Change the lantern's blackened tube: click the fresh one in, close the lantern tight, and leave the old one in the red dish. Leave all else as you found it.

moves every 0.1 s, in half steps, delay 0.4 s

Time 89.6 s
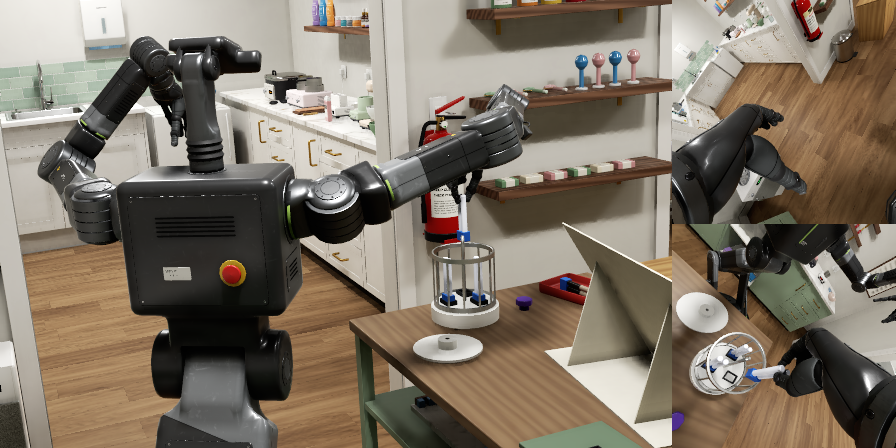C514 R565614741494598520407501464001t516535624i516557625m507545563r490543556l478542551e569568672 L408573779500600500480500402096t515512623i521394624m504394625r487393622l472396602e350580741

R496560500
R497558499
R499548496t503511496
R497534497
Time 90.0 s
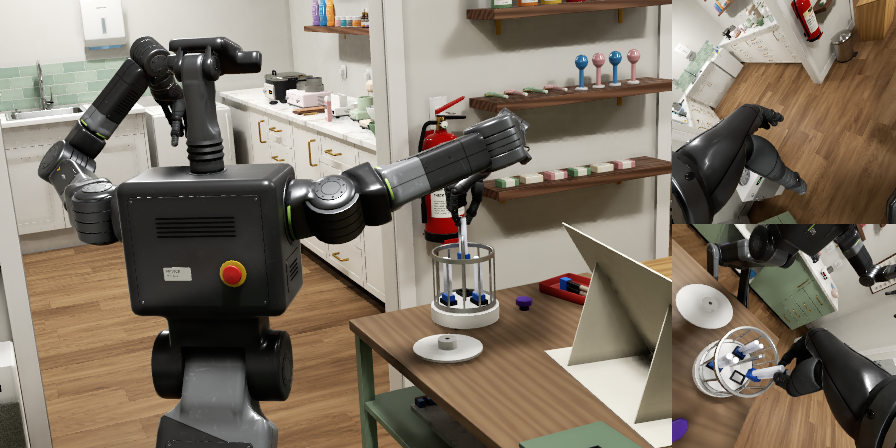C514 R565627740494598520406501466001t516535624i516557625m507545563r490543556l478542551e570570671 L408573779500600500480500402096t515512623i521394624m504394625r487393622l472396602e350580741

R497518499
R497502499
hold
hold
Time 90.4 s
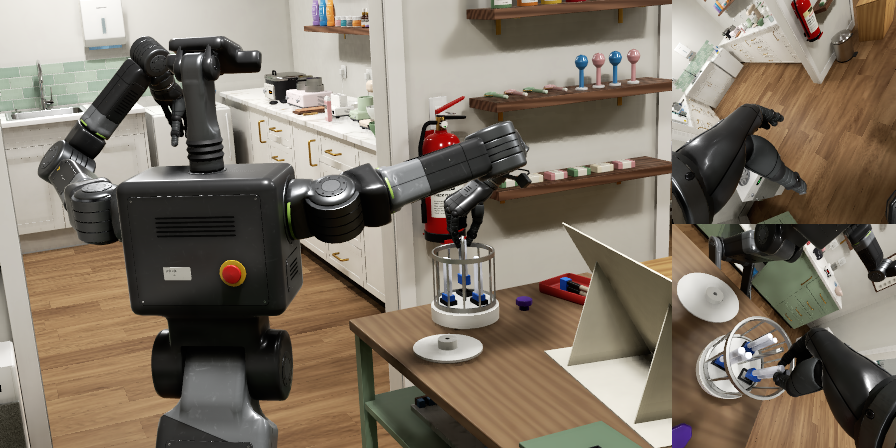C514 R564639741494598520406501466001t516535624i516557625m507545563r490543556l478542551e571574672 L408574779500600500480500402096t515512623i521394624m504394625r487393622l472396602e350580741

hold
Rt500510497
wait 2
R498498501501492502500
R498498501501486502500
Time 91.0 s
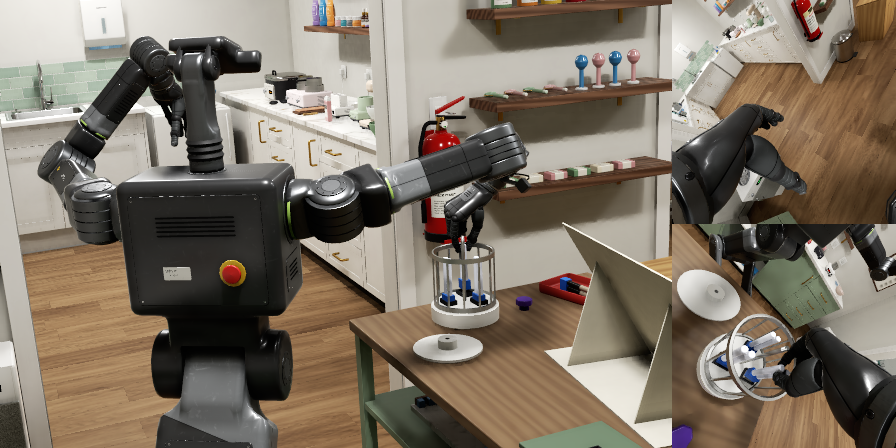C514 R564640741494598521406501466001t517535624i516557625m507545563r490543556l478542551e571575672 L408573779500600500480500402096t515512623i521394624m504394625r487393622l472396602e350580741

R498500501501486502500
R500500500500490500500
R499504498
R497506497e497496508
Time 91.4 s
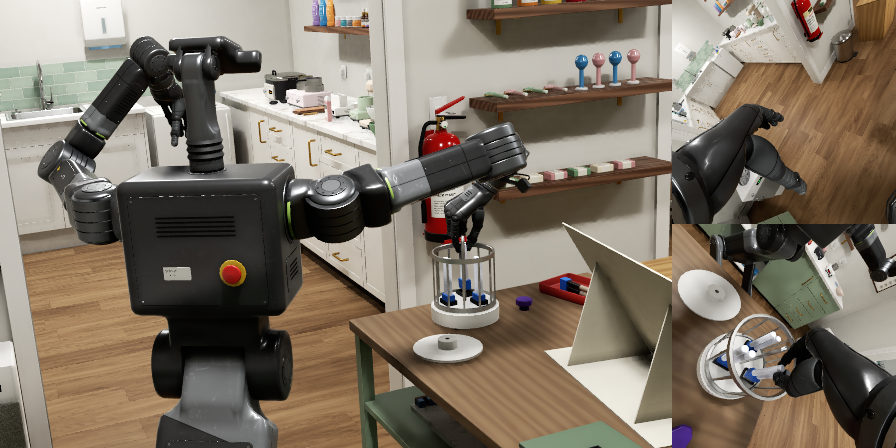C514 R564640741493598521407501464001t516535624i516557625m507545563r490543556l478542551e571575673 L408573779500600500480500402096t515512623i521394624m504394625r487393622l472396602e350580741

R497510497e497494508
R497508499500500500500e497498508
hold
hold
